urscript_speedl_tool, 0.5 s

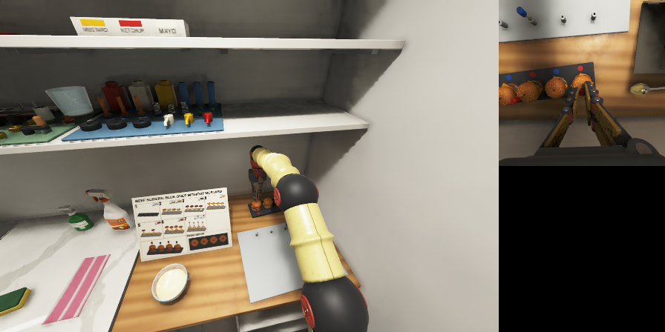R 45 695 690, 0 100 -7, -98 -1 -19, 11. Base. Camera 807, 0 57 82, 100 0 0

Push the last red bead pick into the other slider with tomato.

speedl(in_tool([-0.001, -0.001, 0.000, 0.00, 0.00, 0.00]), a=5)
rq_move(241)
set_base([0.000, 0.000, 0.000])
